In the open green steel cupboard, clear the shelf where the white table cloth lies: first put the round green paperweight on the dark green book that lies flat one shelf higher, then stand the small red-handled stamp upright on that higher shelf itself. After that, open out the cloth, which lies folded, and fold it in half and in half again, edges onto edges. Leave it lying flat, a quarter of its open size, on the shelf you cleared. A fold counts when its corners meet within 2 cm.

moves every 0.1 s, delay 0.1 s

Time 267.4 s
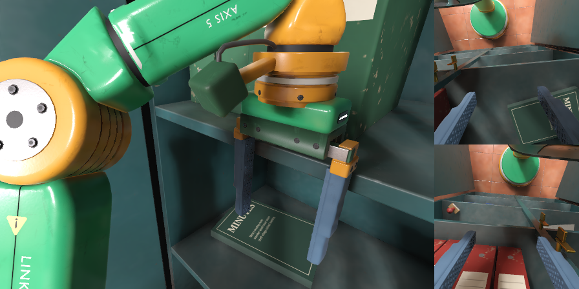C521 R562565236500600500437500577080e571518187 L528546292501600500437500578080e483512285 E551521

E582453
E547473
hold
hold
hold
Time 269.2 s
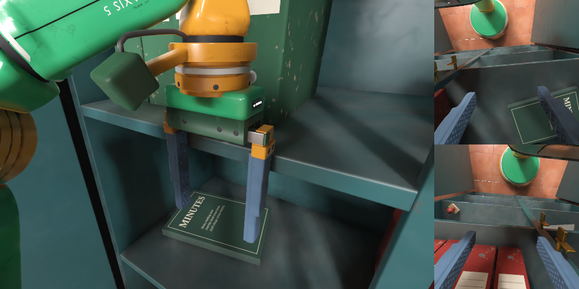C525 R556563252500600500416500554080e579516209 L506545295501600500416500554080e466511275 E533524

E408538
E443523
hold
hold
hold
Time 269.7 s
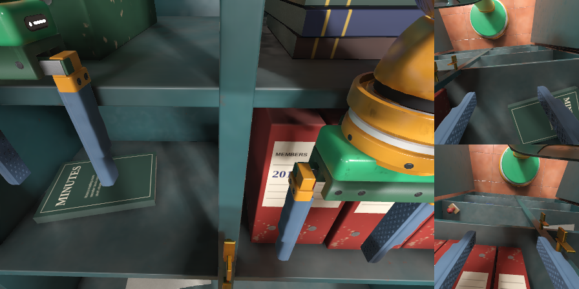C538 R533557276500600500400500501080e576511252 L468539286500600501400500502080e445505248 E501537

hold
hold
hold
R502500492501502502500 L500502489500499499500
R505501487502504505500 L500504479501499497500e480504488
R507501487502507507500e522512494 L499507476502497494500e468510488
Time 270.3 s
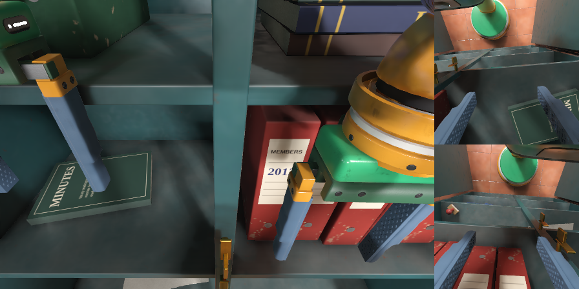C538 R533557274498600501400498502080e577511251 L468540283501600501400501500080e443505245 E500538

R509501489502510508500e525517497 L497512478503494490500e462518491
R511502493502512509500e526521496 L497515484503491487500e461524494
R511502497502514510500e526524495 L497515490502489486500e464527495
R512502498501515511500 L496513493501487487500e470527496
R512502498501516511500 L497512494500487487500e474527496
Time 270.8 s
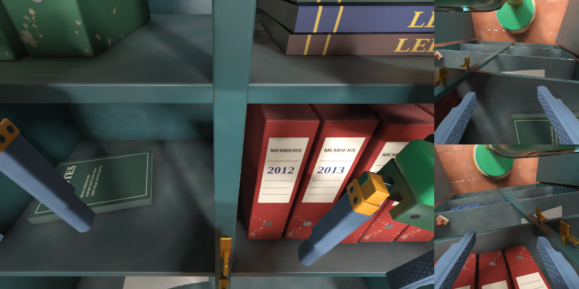C538 R539558271481598508405479523080e591521248 L466546275522597509404523485080e424515241 E500538

R512502497500516510500e517522491 L498510494499486488500e478527497
R512501497500516509500e515523493 L497509494499486489500e482527499
R512501498499516509500e513523492 L496508495498486490500e484527500
R511501499499516509500e511521491 L496507496497485490500e487525499
R511502500498516509500 L496507497497485490500e489524497
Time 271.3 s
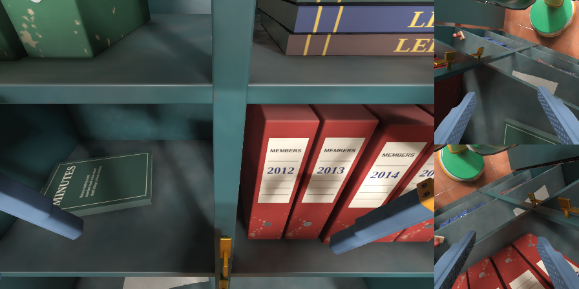C538 R545559271465592517422461549080e601534242 L464552273540590516419543460080e412531239 E500538

R511501499498516509500 L496506498497485490500e491523496
R510501499498516509500 L496506498497485490500e493523496
R510501499497516509500 L496505497496485491500e494521494
R510501499497515510500 L496504497495485491500e496517494
R510501499497515510500 L496504498495485491500
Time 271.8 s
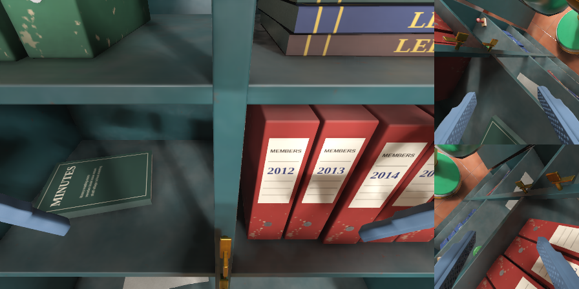C538 R550559271454585525448451570080e605545236 L461555272551582525444554437080e407544236 E500538

R509501499496516509500 L495505499495485491500
R509501500496516509500 L495504499495485491500
R508501500496515509500 L496503499495486491500
R508501499496515509500 L496503499495486491500
R508501500496515509500 L496503499494486491500
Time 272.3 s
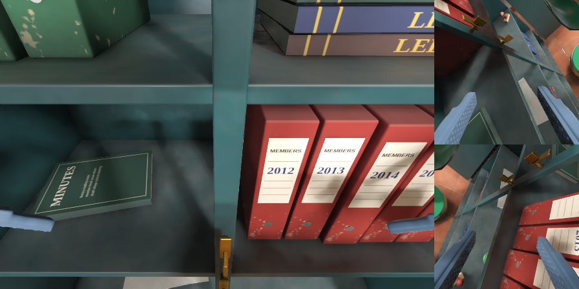C538 R555559272447578534481450584080e606555231 L459557272558574533476555420080e405554232 E500538

R508500500495515509500e500511489 L496503499493486491500
R508500500495514510500 L496503499493486491500e501511489
R508501500495514510500 L496502499494486491500
R507501500495515509500 L496502499493486491500
R507501500494515510500 L496502500493486490500
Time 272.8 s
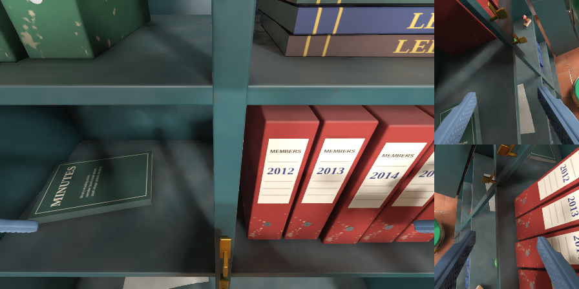C538 R559560272443571543515458589080e605562225 L456558272561568541508546411080e406561226 E500538

R507500500494514510500 L496502500493486490500
R507500500494514510500 L496502500492486491500
R506501500494514510500 L496502500492486491500
R506501501494514510500e498510497 L496502500492487490500
R506501501495513511500e497509497 L496501500492487490500
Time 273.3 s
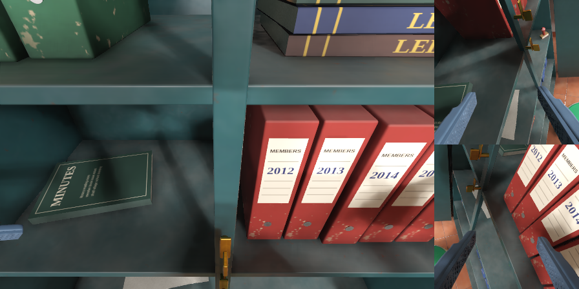C538 R563560273442564550546474585080e604566221 L454559272562562548540528413080e407566222 E500538

R506501500495512511500 L497501500492488491500
R505500500495511509500 L497501500493489492500
R505500500495510508500 L497501500494490493500
R504500500496509507500 L498501501495492494500
R503500501496507506500 L499500501495493494500
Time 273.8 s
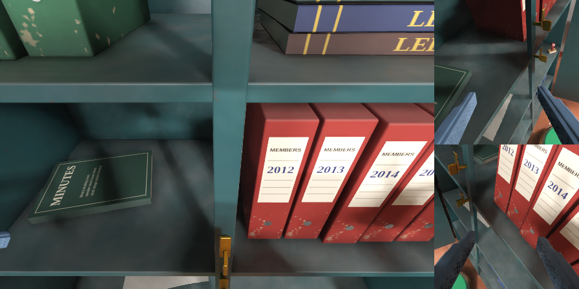C538 R566559273442559556565491576080e602570218 L452559272561559552559510420080e409569218 E500538

R502501501497506504500 L498500500496494495500
R502501500498504503500 L498501500497496497500
R501500500499502502500
R500500500 L500500500500499500500
hold
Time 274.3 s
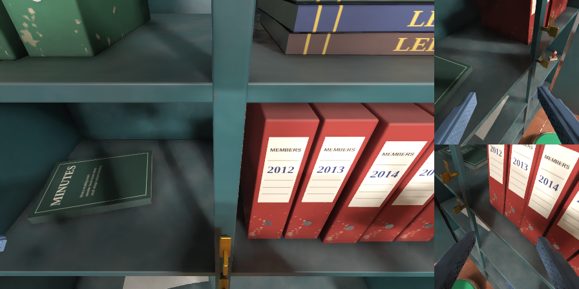C538 R567559274443557559572500569080e602571217 L452559273561558554567500425080e410570217 E500538

hold
Le500502503
R500502500 L500502500
R500506500e500506502 L500506500e500506501
R500510500e501511503 L500510500e499510501
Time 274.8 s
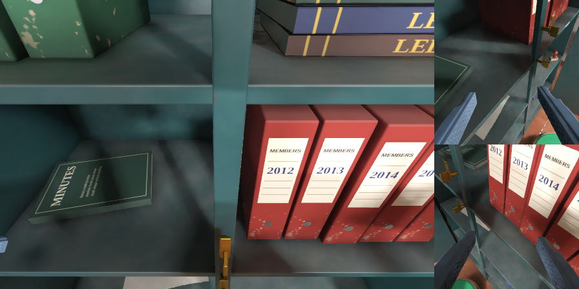C538 R567560274443557559572500570080e601572216 L452560273561558555567500426080e410571217 E500538

R500513500e501513501 L500513500e499513501
R500516500e500516500 L500516500e500516500
R499520500e499519499 L500520500e501519499
R499523500e498522498 L500523500e502522498
R500522499e499521498 L500522500e501521498
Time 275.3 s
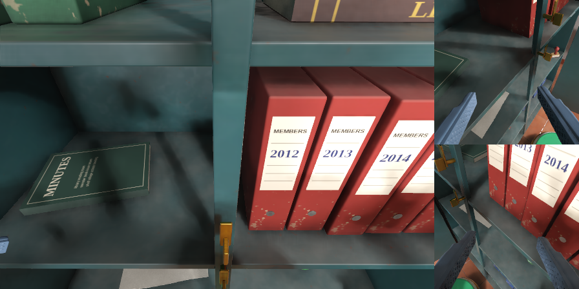C538 R567561274443557559572500570080e601571217 L452561273561558555567500426080e410570217 E500538

R500522499e499521499 L500522499e501521499
R500521500e500520500 L500521499e500520499
R500519500e501519501 L500520500e499519500
R500521500e501520500 L500521500e499521501
R500522500e500522500 L499522500e500522501
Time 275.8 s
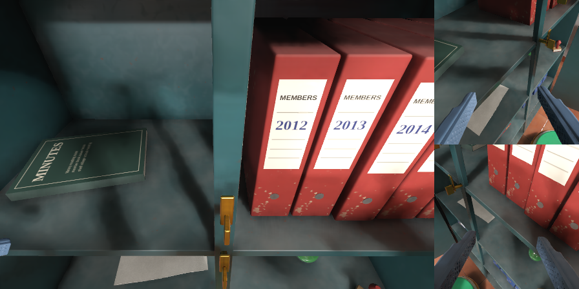C538 R567561273443557559572500570080e601572216 L452561273561558555567500426080e410570217 E500538

R500521500e500521500 L499521500e500521500
R500521500e500521500 L500521500e500521500
R500521500e500520501 L500520500e500520501
R500519500e500519500 L500519500e500519500
R500519500e500518500 L500519500e500519500
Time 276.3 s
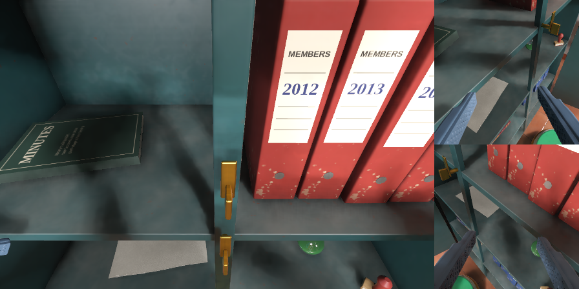C538 R567561274443557559572500570080e601572216 L452561273561558555567500426080e410571217 E500538

R500519500e500519500 L500519500e500519500
R500519500e500519500 L500519500e500519500
R500519500e500519500 L500520500e500519499
R500519500e500519500 L500520500e500519500
R500519500e500519500 L500519500e500519500
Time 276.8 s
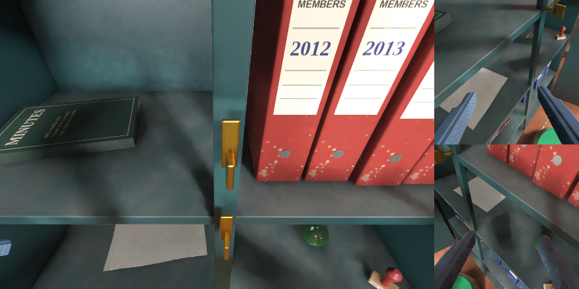C538 R567562274443557559572500570080e601572216 L452562273561558555567500426080e410571217 E500538

R500519500e500519500 L500518500e500518500
R500519499e500518500 L500519499e500518500
R500518499e501518500 L500519499e499519500
R500520500e501520501 L500520500e499520501
R500521500e500521501 L500520500e499521501
